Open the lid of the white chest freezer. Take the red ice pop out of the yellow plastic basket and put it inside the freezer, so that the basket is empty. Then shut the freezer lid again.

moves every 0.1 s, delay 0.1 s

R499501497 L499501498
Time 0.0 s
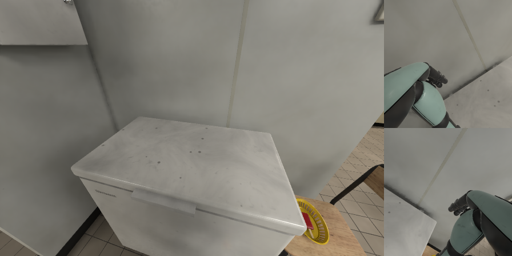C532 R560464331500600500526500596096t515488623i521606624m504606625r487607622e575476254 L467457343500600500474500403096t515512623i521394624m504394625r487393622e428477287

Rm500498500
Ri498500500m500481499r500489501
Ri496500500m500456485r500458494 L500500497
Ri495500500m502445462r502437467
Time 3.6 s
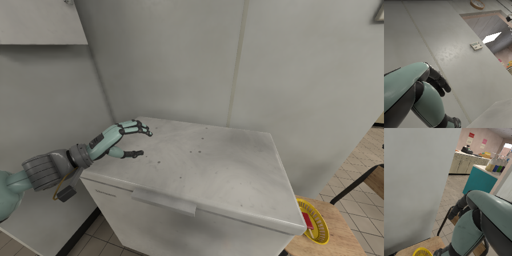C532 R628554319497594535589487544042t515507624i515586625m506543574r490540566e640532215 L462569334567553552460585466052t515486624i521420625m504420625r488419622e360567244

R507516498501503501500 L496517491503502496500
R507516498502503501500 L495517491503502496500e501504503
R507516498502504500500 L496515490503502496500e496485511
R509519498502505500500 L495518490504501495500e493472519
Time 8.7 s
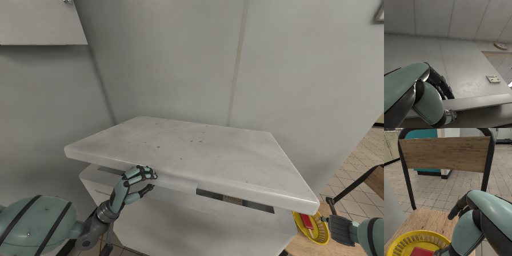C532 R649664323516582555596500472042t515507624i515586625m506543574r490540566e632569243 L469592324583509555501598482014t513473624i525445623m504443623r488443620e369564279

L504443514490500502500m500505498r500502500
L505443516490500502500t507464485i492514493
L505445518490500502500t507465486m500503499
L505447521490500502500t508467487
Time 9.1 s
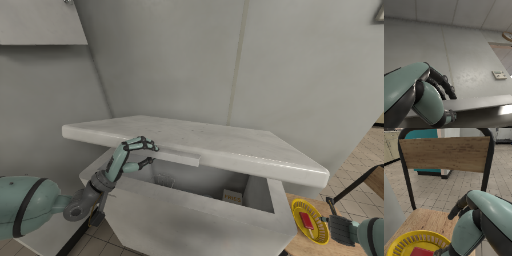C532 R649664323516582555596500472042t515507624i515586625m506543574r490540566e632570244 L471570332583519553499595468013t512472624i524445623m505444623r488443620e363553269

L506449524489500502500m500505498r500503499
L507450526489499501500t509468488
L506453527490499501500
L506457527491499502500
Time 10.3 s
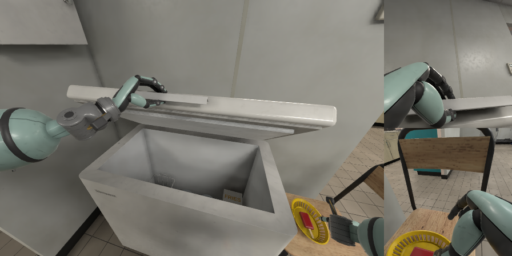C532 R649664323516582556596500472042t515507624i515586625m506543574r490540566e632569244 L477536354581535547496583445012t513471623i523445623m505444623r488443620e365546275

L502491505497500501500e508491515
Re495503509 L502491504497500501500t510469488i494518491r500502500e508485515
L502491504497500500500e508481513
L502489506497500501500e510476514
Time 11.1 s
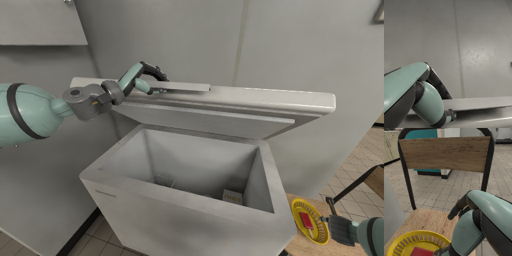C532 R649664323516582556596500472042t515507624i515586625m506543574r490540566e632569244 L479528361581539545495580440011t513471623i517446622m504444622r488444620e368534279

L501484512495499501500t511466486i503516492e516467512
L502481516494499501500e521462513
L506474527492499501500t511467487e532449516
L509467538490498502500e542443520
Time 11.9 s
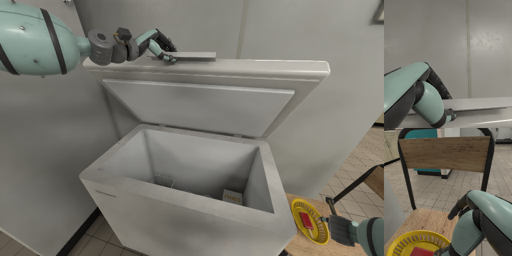C532 R649664323516582556596500472042t515507624i515586625m506543574r490540566e632569244 L486509387578551536493565424011t513471623i517445623m504444622r488444620e389500286

L511473544489498502500t510470489e550498540
L510476542490498501500e548509543
L508481534492498501500e544516541
L505487522494498501500e536517533
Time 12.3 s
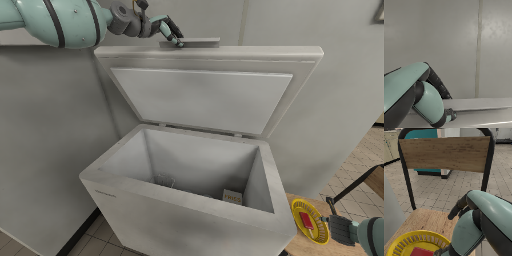C532 R649664323516582555596500472042t515507624i515586625m506543574r490540566e632569244 L491499406576558530492553416011t513470623i517445623m504444623r488444621e406496298

L501493508e524513522
L498496499e515509514
Lt509472489i503517491e512507511
hold
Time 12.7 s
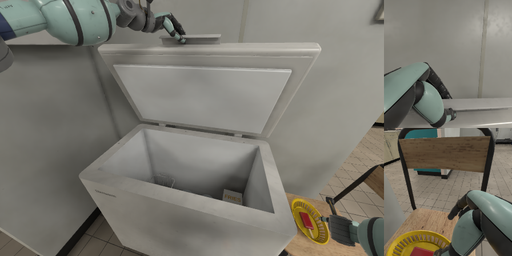C532 R649664323516582556596500472042t515507624i515586625m506543574r490540566e632569244 L492497411575560528493550414010t513470623i517445623m504444623r488443621e412499304

L498499496t506483495i502512495m500503499r500502499
L497499496t501497500i500502500m500501500r500501500
L497498496t500501500i499499500m500499500r500499500
L497498496
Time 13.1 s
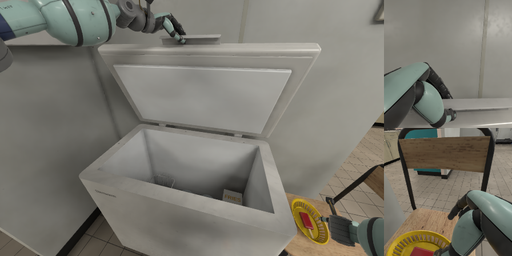C532 R649664323516582556596500472042t515507624i515586625m506543574r490540566e632569244 L492497411575560529493550414013t513471624i518444624m504443623r488442621e412499304

L497498496t501500499i499500499m500499499r500499500e510511512
L497497495t501500500i500499500m500499500r500499500e509513513
L494495494t501503500i499496500m500496500r500496500e507512512
L486488491t502506500i500489501m500490501r500491500e502512509
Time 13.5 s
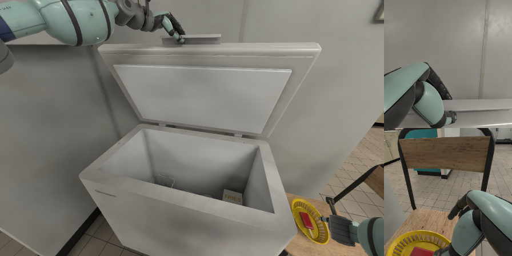C532 R649664323516582555596500472042t515507624i515586625m506543574r490540566e632569244 L491496411575560528493550413017t513474624i517442623m504441623r488441621e412500304

L479483483t502510500i502484501m500489501r500485500e493509503
L477483469t503512500i502484501m500488501r500485500e483501491
L480487456t501508500i501488501m500488501r500491501e476497482
L483491448t500503501i503494501m500491501r499493500e471502479
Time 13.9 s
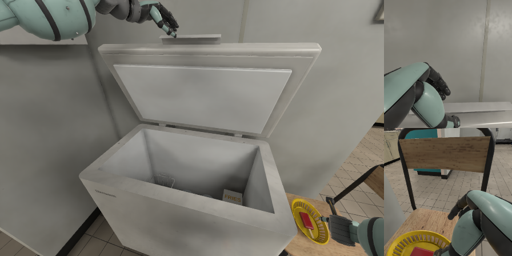C532 R649664323516582555596500472042t515507624i515586625m506543574r490540566e632569244 L483490402575560529493550413045t515486624i518424624m504427624r488424621e404500300

L486494449i503497501e473509484
L489496458m500498500e480513492
L492498471r500499500e490512500
L497499485e500507506
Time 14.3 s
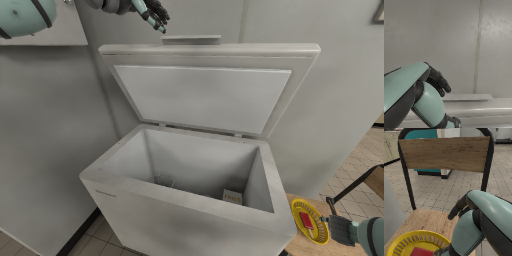C532 R649664323516582556596500472042t515507624i515586625m506543574r490540566e632569244 L477488383575560529494550414052t515487625i521420626m504420625r487419621e389502289

hold
hold
hold
hold
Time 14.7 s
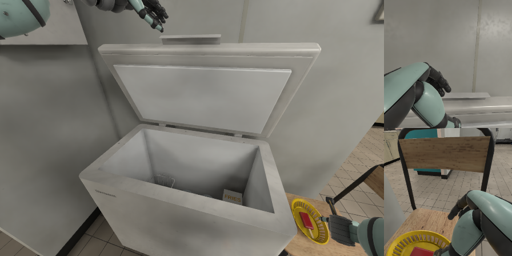C532 R649664323516582556596500472042t515507624i515586625m506543574r490540566e632569244 L477488381575560528493550413052t515487625i521420626m504420625r487419621e387504287

hold
L499499497
hold
hold
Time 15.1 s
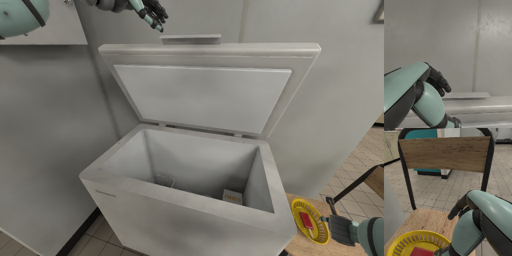C532 R649664323516582556596500472042t515507624i515586625m506543574r490540566e632569244 L477488381575560528493550413052t515487625i521420626m504420625r487419621e387504287

L500500497
R500502499 L500503497
R500508499e495514509 L500509498e508509509
R499516499e495522508 L499516498e509517510
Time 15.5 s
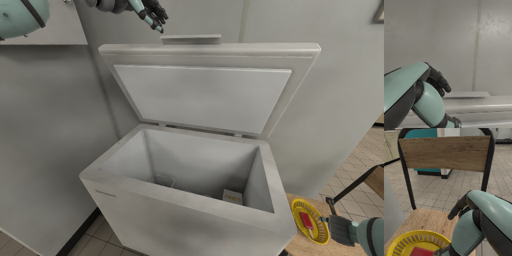C532 R649665323516582556596500472042t515507624i515586625m506543574r490540566e632569244 L477488381575560528493550413052t515487625i521420626m504420625r487419621e386504287

R499523498e495527509 L499523498e508523510
R500524499e494528509 L500524498e507523509
R500522499e494527508 L500523498e507522509
R500519498e495525508 L500519497e508520509
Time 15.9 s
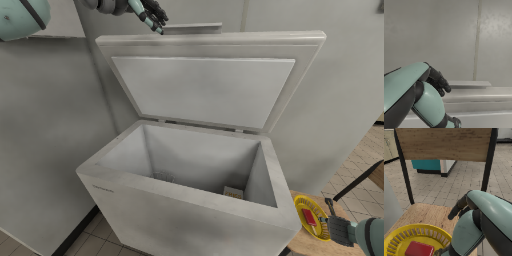C532 R649666323516582555596500472042t515507624i515586625m506543574r490540566e631569245 L477489381575560528493549413052t515487625i521420626m504420625r487419621e386503287

R500518498e495524508 L500519497e508520509
R500519498e495525508 L500520498e508520509
R500518499e495524507 L500519498e508520509
R499518499e495524507 L500518498e508520509
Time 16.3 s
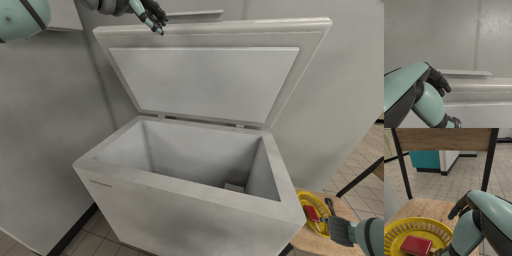C532 R650666323516582556596500472042t515507624i515586625m506543574r490540566e631569245 L477490381575560528493550413052t515487625i521420626m504420625r487419621e386503288

R499517499e496523507 L499517498e508519509
R500512499e497520506 L499512497e510516509
hold
hold
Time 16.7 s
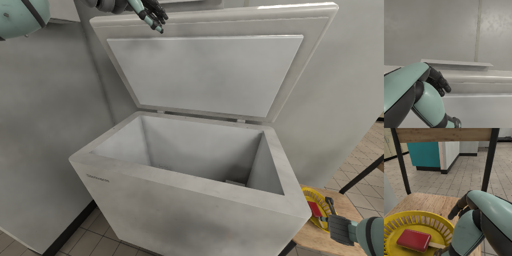C532 R649664324516582555596500472042t515507624i515586625m506543574r490540566e632569245 L476488381575560528493549413052t515487625i521420626m504420625r487419621e387503288

L501499497
R499501498
hold
R500501500
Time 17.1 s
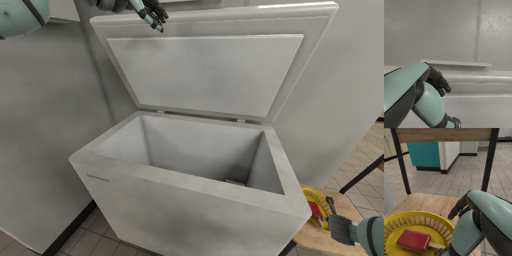C532 R649664324516582556596500472042t515507624i515586625m506543574r490540566e632569245 L477488381575560528493550413052t515487625i521420626m504420625r487419621e387504288

R502505509
R505511518
R508517525500499499500
R509520527
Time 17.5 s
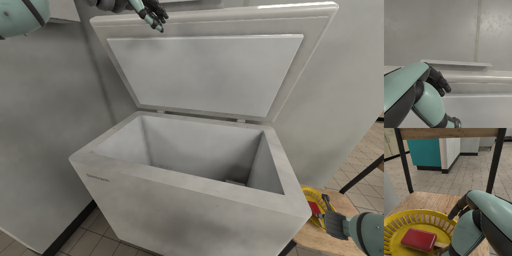C532 R651668329516582556596500472042t515507624i515586625m506543574r490540566e629571249 L477488381575560528493550413052t515487625i521420626m504420625r487419621e387504288

R507518523
R505516516
R503514510500500500500
R501513506
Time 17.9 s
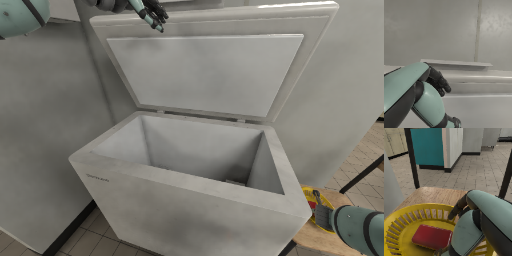C532 R654676339516582555596500473042t515507624i515586625m506543574r490540566e620580258 L477488381575560528493550413052t515487625i521420626m504420625r487419621e387504288

R500512504
R500510503
R499505500
hold
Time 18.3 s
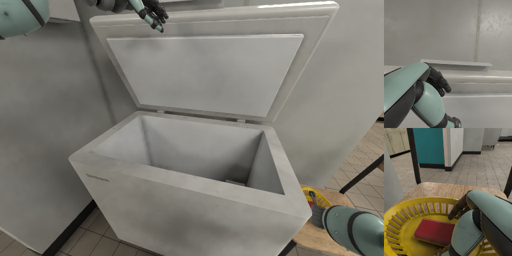C532 R655682342516582555596500473042t515507624i515586625m506543574r490540566e614585261 L477488381575560528493550413052t515487625i521420626m504420625r487419621e387504288

hold
R500499498t500502500i500497500
R500500498499500500500t500505500i500494500
R498500498t500508500i500491500
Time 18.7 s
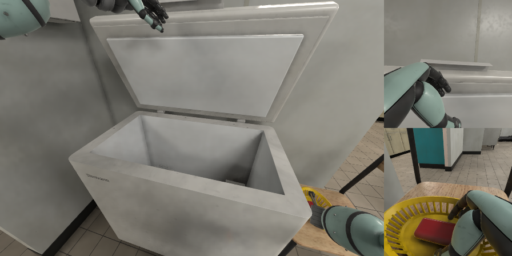C532 R655682342516582555596500473041t515508624i515584625m506543574r490540566e614586262 L477488381575560528493550413052t515487625i521420626m504420625r487419621e387504288

R498500498t500510500i500490500
Rt500510500i500489500
R499499497t499510500i500495500
Rt499500500
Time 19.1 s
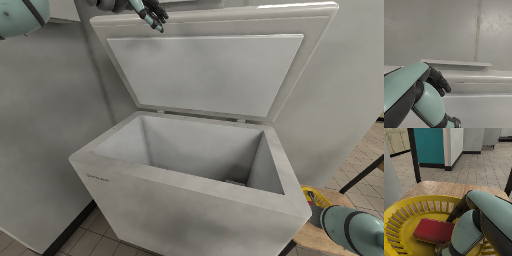C532 R655683342516582555596500473027t516517625i515574626m506543574r490540566e613587262 L477488381575560528493550413052t515487625i521420626m504420625r487419621e387504288

Rt499508498i501490498m500500498r500500498
R499497497t500516496i502481495m500500497r500500497
R499487497t500520496i502480495m500500497r500500497
R501473498t501522495i503478494m500500497r500500497
R500459498i503479495m500500497r500500497
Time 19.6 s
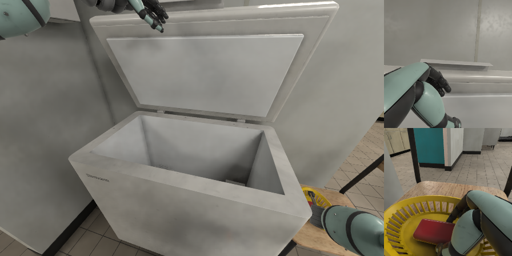C532 R655681341516582555596500473025t515518624i515572625m506543571r490540563e615585261 L477488381575560528493549413052t515487625i521420626m504420625r487419621e387504288

R498452497m500500497r500500497
R499455497m500500497r500501497 L499499498
R500466497
R500481498m500500497r500501497
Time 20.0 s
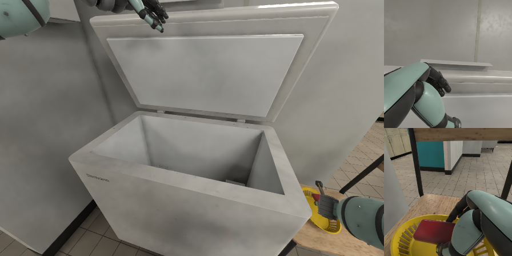C532 R655663341516582555596499473025t515518624i516572625m506544568r490541560e625572256 L477488381575560528493550413052t515487625i521420626m504420625r487419621e387504288

hold
Rm500500497r500501498
hold
R499496499
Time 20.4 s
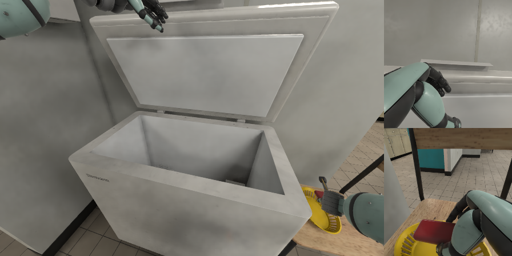C532 R655658341516582555596499473025t515518624i516572625m506544564r490542557e627569254 L477488381575560528493550413052t515487625i521420626m504420625r487419621e387504288

R497485498t503521495m500502499r500501499
R494473497499500501500e502486503
R491460496498501502500
R488451495497502502500
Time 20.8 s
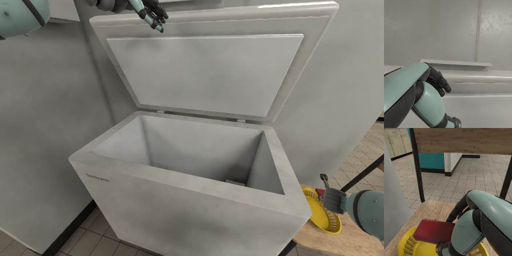C532 R653653340515583554596500473025t516518624i516572625m506545563r490543556e628565253 L477488381575560528493549413052t515487625i521420626m504420625r487419621e387504288

R488446494496502502500
R488444495496501502500
R488445496497501502500
R488447496497502503500
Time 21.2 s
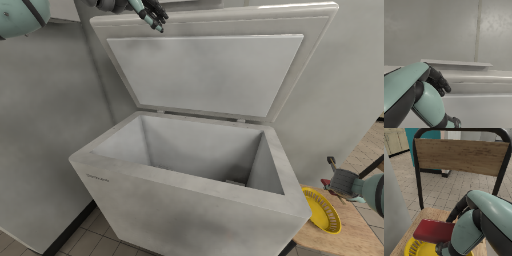C532 R649631339514586550596501471026t516518624i516573625m506545563r490543555e633553248 L477488381575560528493550413052t515487625i521420626m504420625r487419621e387504288

R488447496496502503500
R487447496496502502500e497478505
R482448496496502502500e494478510
R476450497496502503500e492480514
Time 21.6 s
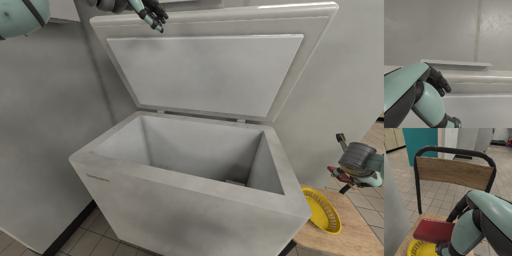C532 R643608337512588545595503468026t516518624i516573625m506545563r490543555e635544244 L477488381575560528493550413052t515487625i521420626m504420625r487419621e387504288

R469456500495503504500
R463461503495503504500
R456471505494503504500
R451479506494504505500
